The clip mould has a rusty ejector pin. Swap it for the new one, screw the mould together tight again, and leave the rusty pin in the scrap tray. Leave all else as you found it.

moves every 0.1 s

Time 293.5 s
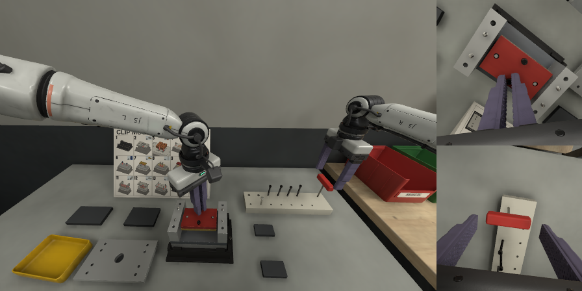C531 R609598353499600501499501400097e620536280 L493602321500600501435501424009e431504289

L501500500500447501500
L500499500500447500500
L500499500500448500500
L500499500500451500515
L500499500500470500508
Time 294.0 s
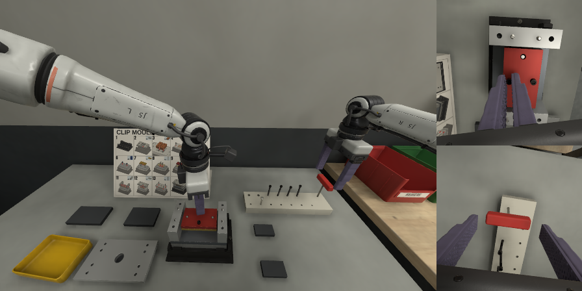C531 R609598353499600501499500400097e620536280 L493602322499600501523501403009e437497286

L500499500500490500500
hold
hold
hold
hold
hold
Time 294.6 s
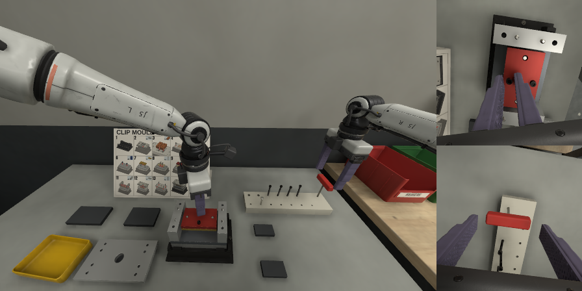C531 R609598353499600501499501400097e620536280 L493601322499600500526501404017e438496285

L500500500500523500500
L500500500500545500500
L500500500500552500500
L500500500500553500500
L500500500500554500500
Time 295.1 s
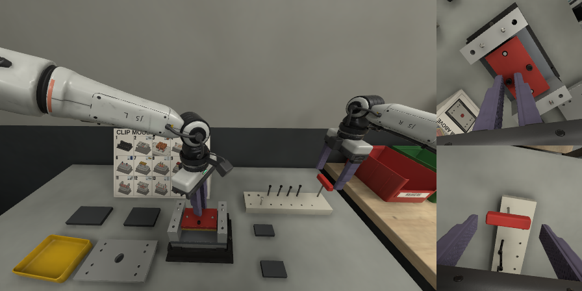C531 R609598353499600501499501400097e620536280 L493601321500600501445501417017e433502288

L500500500500554500500
L500501500500553500500
L500500500500553500500e493511504
L500500500500553500500
L500500500500553500500
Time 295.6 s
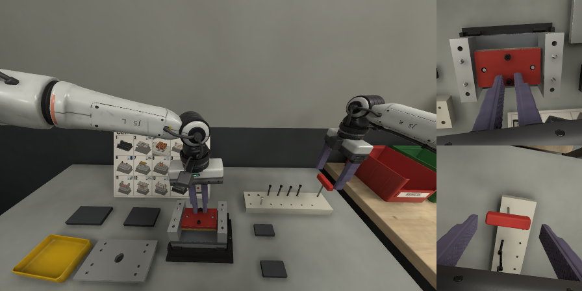C531 R609598353499600501499501400097e620536280 L492601321500600501400500504017e428509291

L500500500500553500500
L500500500500553500500e495510503
L500500500500554500500
L501500501500554499500
L500500501500553500500
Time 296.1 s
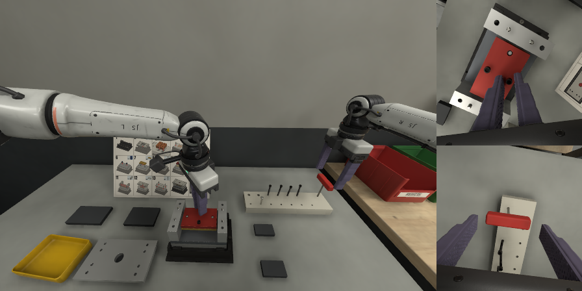C531 R609598353499600501499501400097e620536280 L491601321501600500451501587017e425515293

L500501500500553500500e498506502
L500500500500553500500
L500500500500553500500
L500500500500553500500
L500500500500553500500
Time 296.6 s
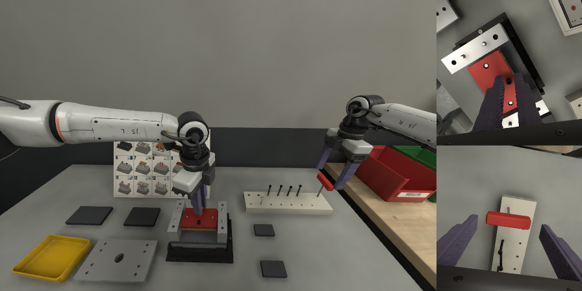C531 R609598353499600501499501400097e620536280 L491601322501600499540500592017e423520295

L500500500500554501500
L500500500500554501500e500506502
L500500500500553500500
L500500499499553500500
L500501499500553500500
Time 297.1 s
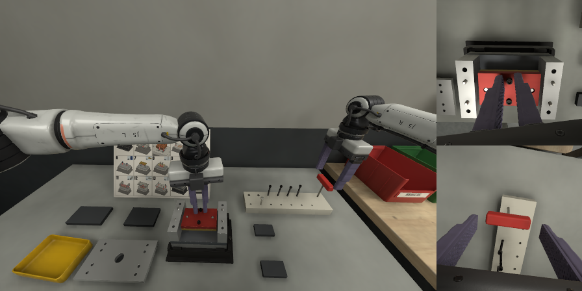C531 R609598353499600501499501400097e620536280 L492601323499600499600501504017e422525296

L500500500500553500500e500505501
L500500500500554500500
L500500500500550500500
L499501500500530501500
L500500500500510500500
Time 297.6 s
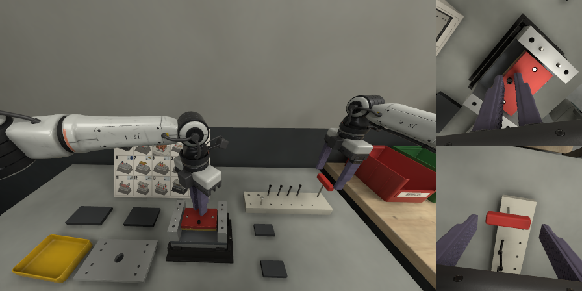C531 R609598353499600501499501400097e620536280 L493601323499600500573501432017e422528296

hold
L500500500500500500483
hold
hold
hold
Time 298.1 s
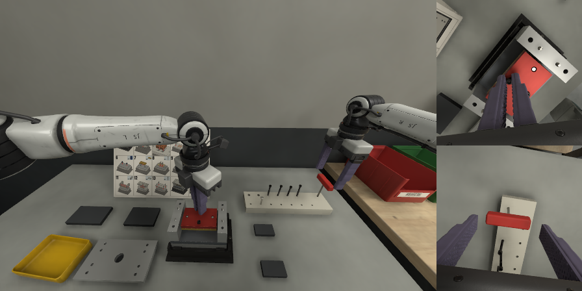C531 R609598353499600501499501400097e620536280 L493601323499600500573501432009e422528296

L500500500500496500500
L500500500500477500500e501494499
L500500500500457500500
L500500500500448500500
L500500500500446500500
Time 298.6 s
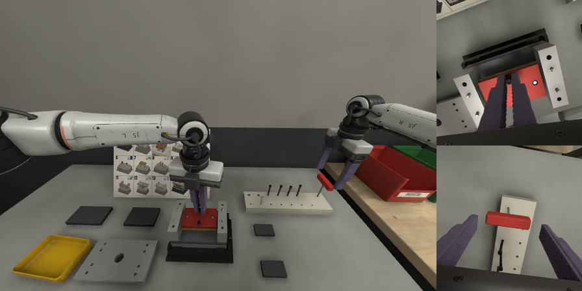C531 R609598353499600501499501400097e620536280 L492601323499600499598501480009e422526296

L500500500500446500500
L500500500500447500500e501491498
L499500501500447500500
L499500501500446500500
L499500500500446500500
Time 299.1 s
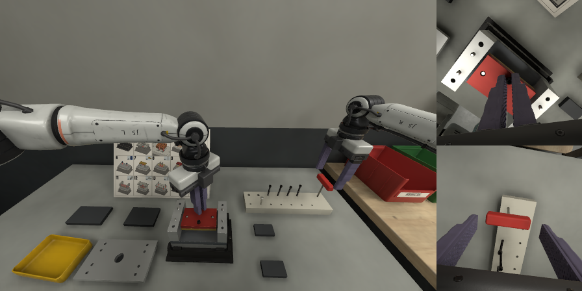C531 R609598353499600501499501400097e620536280 L491601322501600499560501580009e422522295

L500500500500446501500e504489498
L500500500500446501500
L500500500500446500500
L500500500500447500500
L500500499500447500500e504489497
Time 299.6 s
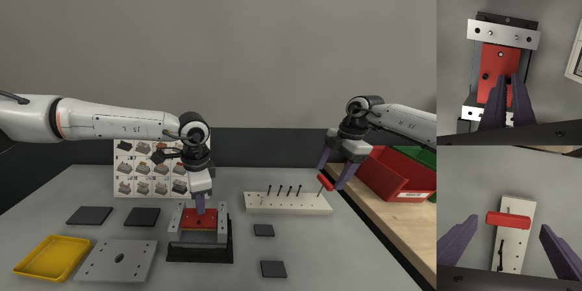C531 R609598353499600501499501400097e620536280 L491601321501600499462501593009e424518294

L500500500500446500500
L500500500500446500500
L500501499500446500500
L500501499500446500500e507487496
L500501499500447500500
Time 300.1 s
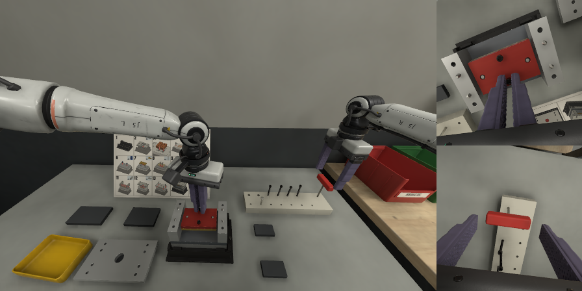C531 R609598353499600501499501400097e620536280 L492601321501600501401501515009e427511292

L500501499500447500500
L500501499500446500500
L500501499499446500500
L500501499499447500500
L500501500500446501500e513485494
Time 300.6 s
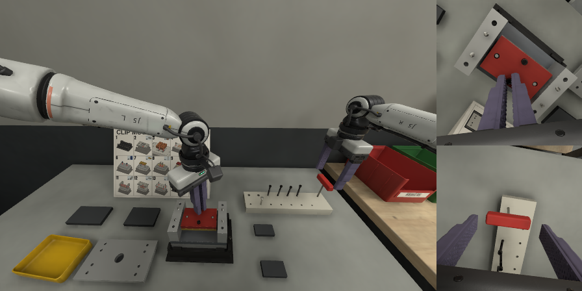C531 R609598353499600501499501400097e620536280 L493601321500600501436501423009e430505290

L500501500500446501500
L500501500500447500500
L500501500500447500500
L500501500500450500515
L501501500500469500508
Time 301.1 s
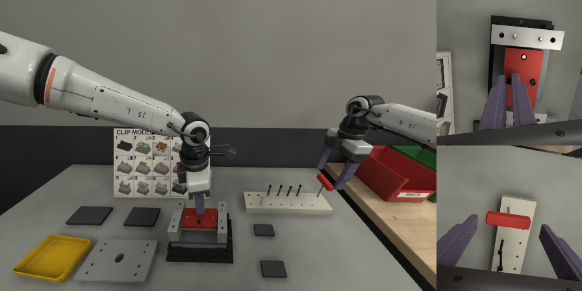C531 R609598353499600501499501400097e620536280 L493601322499600501521501402009e437497286

L501501500500489500500
hold
hold
L500500500
hold
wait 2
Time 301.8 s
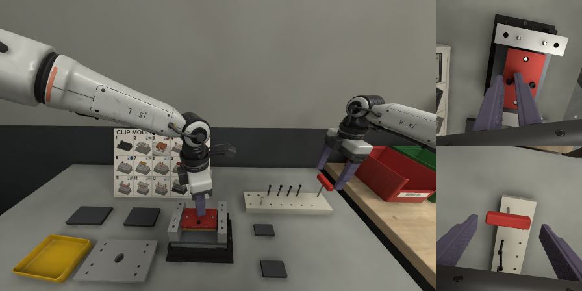C531 R609598353499600501499501400097e620536280 L493601322499600501531501405017e438497285

L500486500
L499475499500503500505
L499478497500518500500
L500489496500534500500
L501496497499542500500
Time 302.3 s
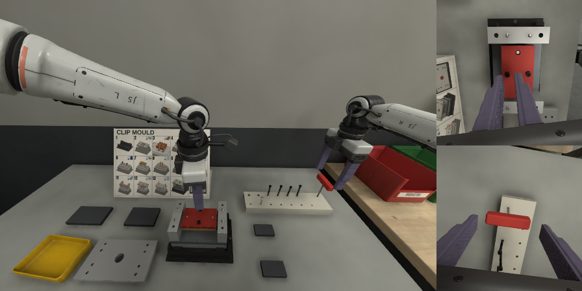C531 R609598353499600501499501400097e620536280 L493593321499600501512501401017e434495284

L500498498500545500500
L500498499500546500500
L500499499500546500500
L500499499500546500500e494509504
L501499497500546500500
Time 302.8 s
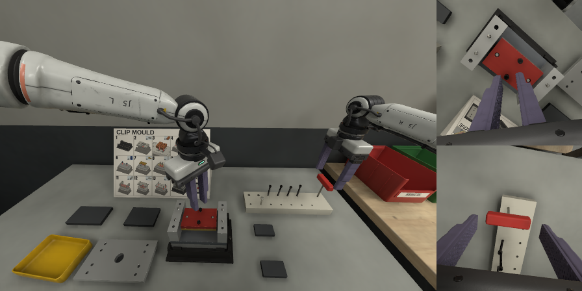C531 R609598353499600501499501400097e620536280 L493592319500600501426501433022e429501287

L501499497500546500500
L500499498500546500500
L499499498500546500500
L500499497500546500500
L500500497500546500500
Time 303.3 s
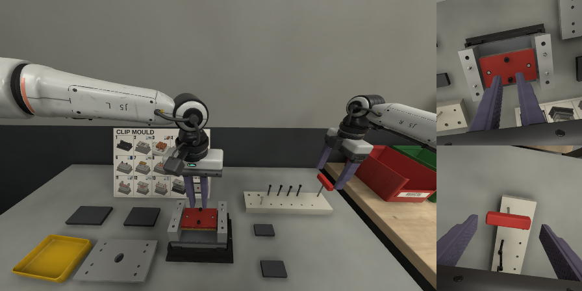C531 R609598353499600501499501400097e620536280 L492591317501600501401501515022e425507289

L500500497500546500500e496507503
L500499498500546500500
L500499498500546500500
L500499497500546500500
L500500497500546500500
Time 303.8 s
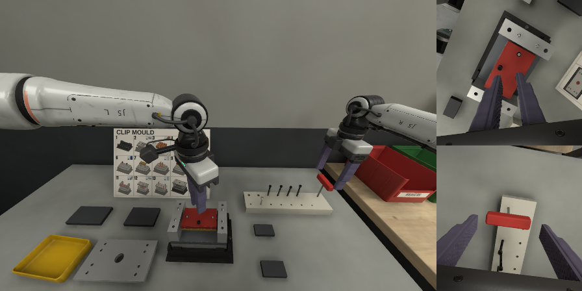C531 R609598353499600501499501400097e620536280 L491591316501600500449500586022e422512291

L500500497500546500500e497507502
L500499498499546500500
L500499498499546500500
L500500498500546500500
L500499497500546500500
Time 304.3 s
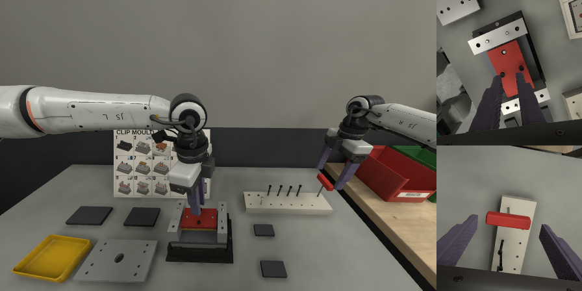C531 R609598353499600501499501400097e620536280 L491591316501600499535501594022e421517293

L500499497500546500500e498505501
L500499497500547500500
L500499497500547500500
L500500498500546500500
L500501499500546500500e500506502
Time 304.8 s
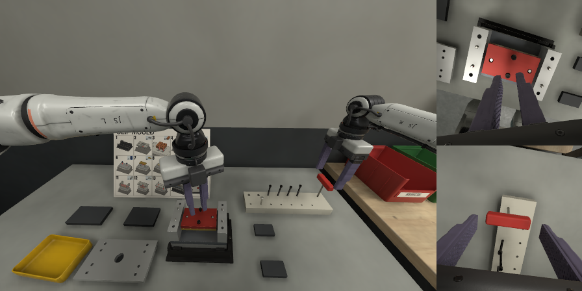C531 R609598353499600501499501400097e620536280 L492590315500600499595500532022e419521294

L500501498500546501500
L500500498500546500500
L500500498500546500500
L500502499500544500500
L501509498500534500500e501507502
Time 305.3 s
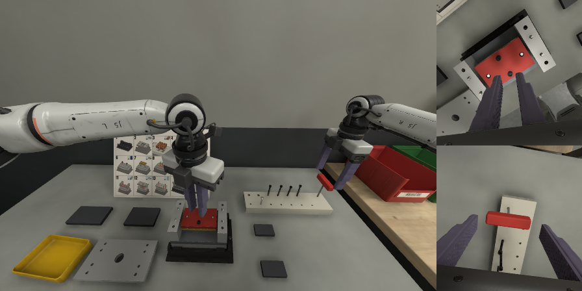C531 R609598353499600501499501400097e620536280 L492591314499600500585501448022e419526295

L500517497500523500500e499506501
L500519497500512500500e500509502
L499518499e500510502
L500511500
hold
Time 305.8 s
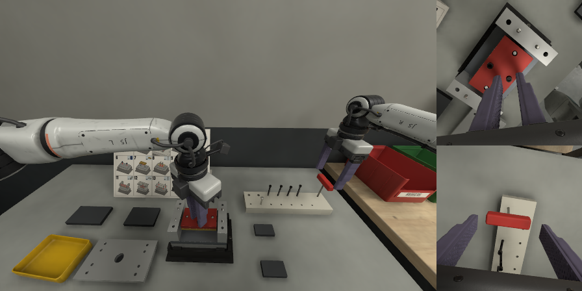C531 R609598353499600501499500400097e620536280 L493599313499600500572500431022e419529296

hold
L499503500500505500500
L499506500500511500500
L499507500500513500500
L500506500500512500500
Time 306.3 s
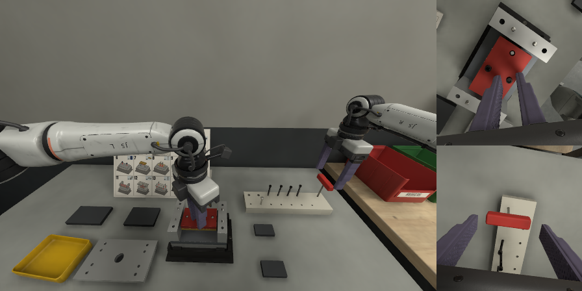C531 R609598353499600501499501400097e620536280 L492601313499600500564500423022e418531296

L500503500500508500500
L500501500
hold
L500500500500499500478
hold
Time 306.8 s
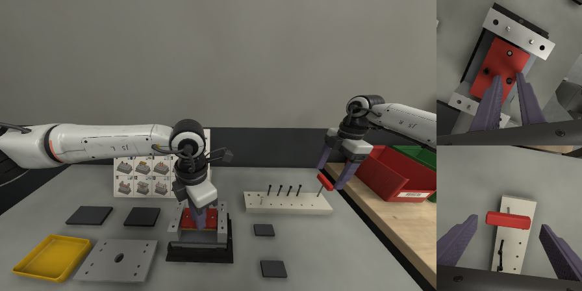C531 R609598353499600501499501400097e620536280 L492602313499600500557500418022e418532296

hold
hold
hold
hold
L500500500500497500500
L500500500500478500500
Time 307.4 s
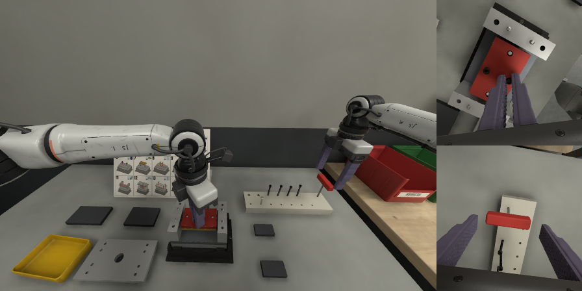C531 R609598353499600501499501400097e620536280 L492602313499600500559500419009e418532296

L500500500500458500500
L500500500500449500500e501492499
L500500500500448500500
L499500500500448501500
L499500500500448500500
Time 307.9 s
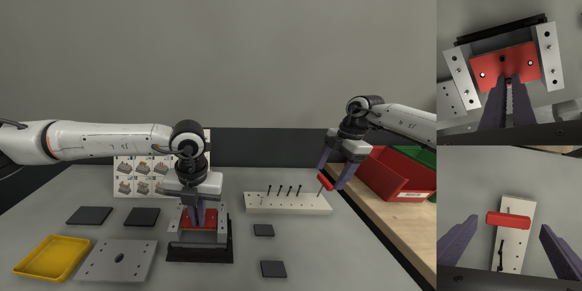C531 R609598353499600501499501400097e620536280 L492602313499600499600501497009e419529296

L500500500500448500500
L500500500500448500500e502492499
L500499500500447500500
L499499500500447500500
L499499500500448500500
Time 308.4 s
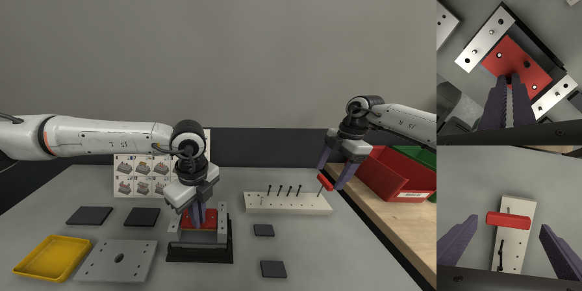C531 R609598353499600501499501400097e620536280 L491602313501600499556501583009e419526295

L499499500500448500500e502491498
L499500500500448500500
L499500500500448501500
L499500500500448501500
L499500500500447500500
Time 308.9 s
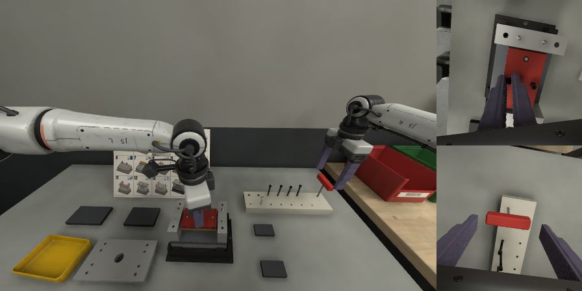C531 R609598353499600501499501400097e620536280 L491602312501600500461501592009e420522294

L499500499500447500500e502489497
L499500499500448500500
L499500499500448501500
L499500499500448501500
L500500499500448500500
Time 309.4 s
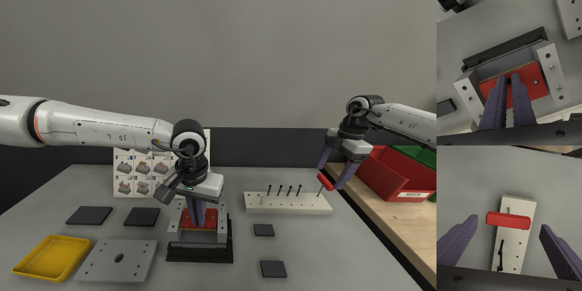C531 R609598353499600501499500400097e620536280 L492602311501600501401501517009e421517293

L500500500500448500500e504488497
L500500500500448500500
L500500500500448500500
L500500500500448500500
L500500500500448500500
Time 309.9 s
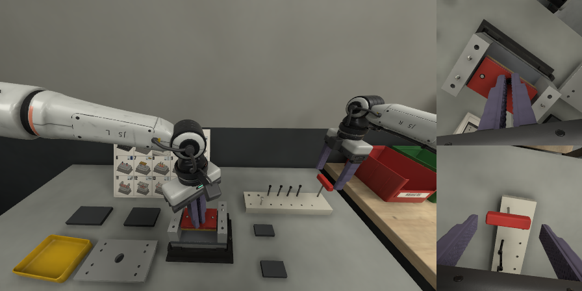C531 R609598353499600501499501400097e620536280 L493602312500600501433501426009e423511291

L500500500500447500500e508486495
L500500500500451500515
L500500500500470500508
L500500500500490500500
hold
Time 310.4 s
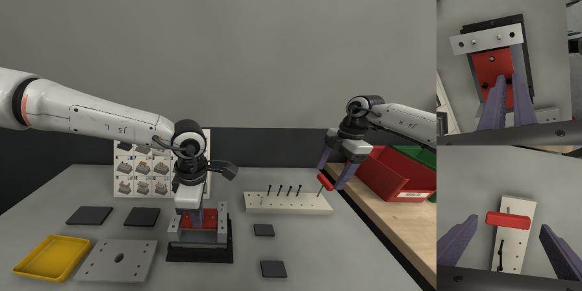C531 R609598353499600501499501400097e620536280 L493602312499600501494501400021e425506289

hold
hold
hold
hold
L500500500500522500500
L500500500500544500500
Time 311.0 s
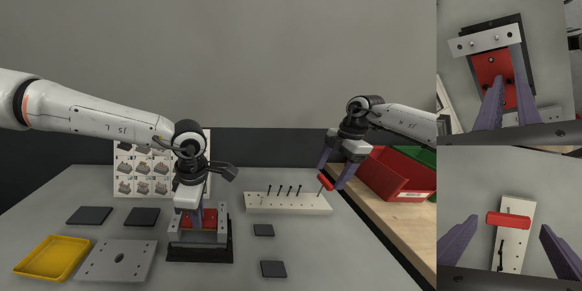C531 R609598353499600501499501400097e620536280 L493602312499600501480501402017e425507290

L500500500500551500500
L500500500500552500500
L500500500500552500500
L500500500500552500500
L500500500500552500500e498507502
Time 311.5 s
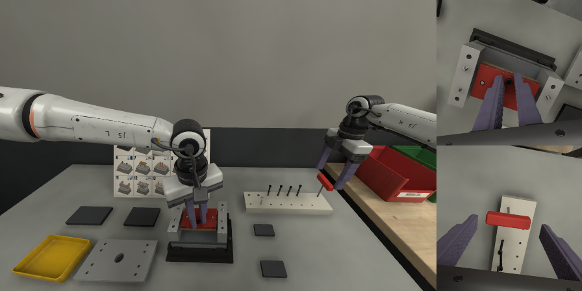C531 R609598353499600501499501400097e620536280 L492602311501600501407501463017e422515292

L500500500500552500500
L500500500500552500500
L500500500500552500500
L500500500500552500500
L500500500500552500500
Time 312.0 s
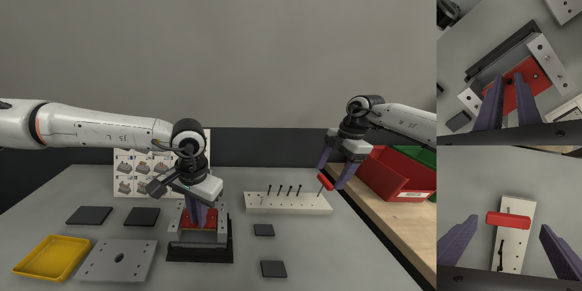C531 R609598353499600501499501400097e620536280 L491601311501600500413501550017e420519293

L500501499500551500500e499507502
L500501500500551500500
L500500500500552500500
L500500500500552500500
L500500500500552500500e499505501
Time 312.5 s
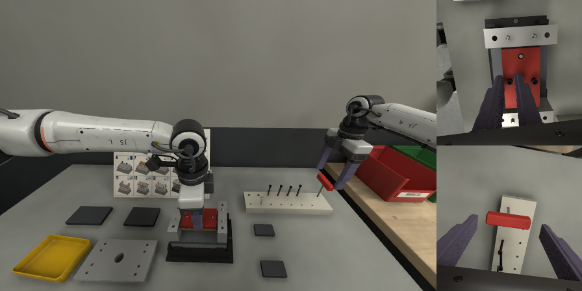C531 R609598353499600501499501400097e620536280 L490602312500600499504501600017e419524295

L500500500500552500500
L500500500500552500500
L500500500500552500500
L499500500500552500500
L500500500500552500500e501503501
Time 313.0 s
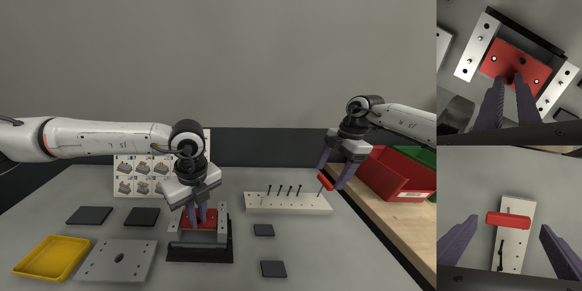C531 R609598353499600501499501400097e620536280 L491602313500600499586500551017e418528295

L500501500500552501500
L500501500500552501500
L500501500500551500500
L500500500500551500500
L500500500500552500500
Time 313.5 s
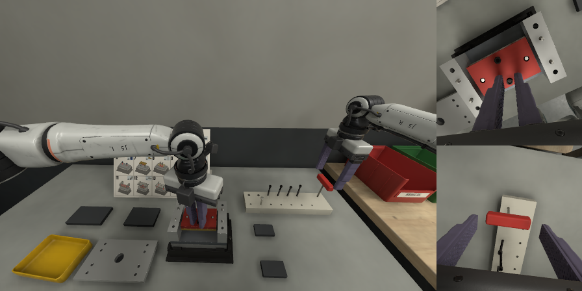C531 R609598353499600501499501400097e620536280 L492602313499600500594501465017e418531296

L501500500500549500500e502503501
L500500500500530500500
L500500500500510500500
hold
L500500500500500501483
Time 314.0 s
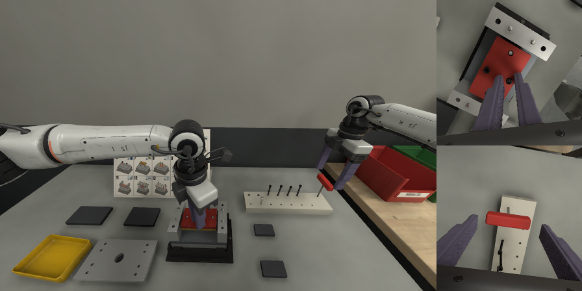C531 R609598353499600501499501400097e620536280 L492602313499600500560501420017e418532296

hold
hold
hold
hold
hold
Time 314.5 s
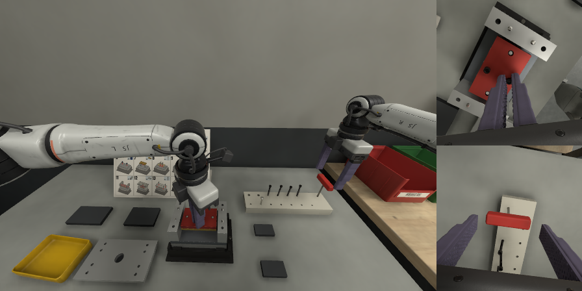C531 R609598353499600501499501400097e620536280 L492602313498600500560501420009e419532296

L500500500500496499500
L500500500500477499500
L500500500500458500500
L500500500500450500500e501493499
L500500500500448500500
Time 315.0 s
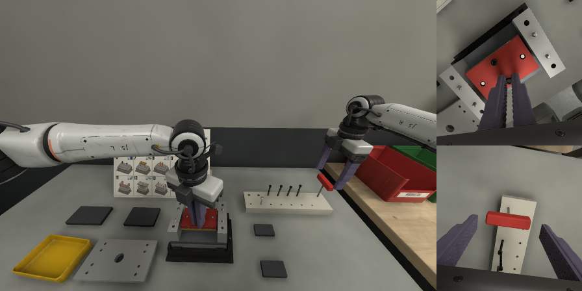C531 R609598353499600501499501400097e620536280 L492602313499600500588501452009e418530296

L500500500500448500500
L500500500500448500500
L500500501500447500500e501493499
L500500501500447500500
L499500501500448500500
